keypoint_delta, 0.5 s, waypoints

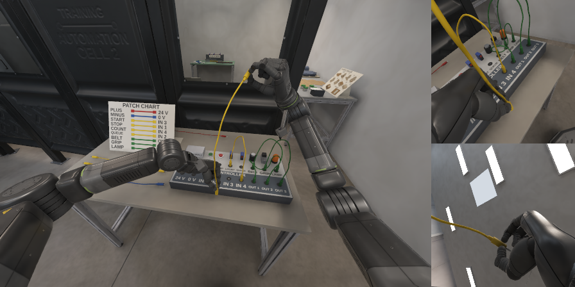R 88 78 435, -91 -28 31, 2 -78 -63, 2, tips 17 33 107, 19 56 109, 7 45 63, -10 43 56, -22 42 51. L 2 446 330, 26 94 -22, -64 0 -77, 0, tips 15 -38 125, 16 -54 126, 6 -45 63, -10 -42 56, -22 -41 51. Base. Head 0 34. Camera 1385, 0 60 80, 100 0 0

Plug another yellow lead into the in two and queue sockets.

R505505511501497498501504504t502517489i503485490m500500500r500500500l500500500 L504504509499499497499500497t501485495i502514495m500500500r499500501l501501501 B591500500 E500500
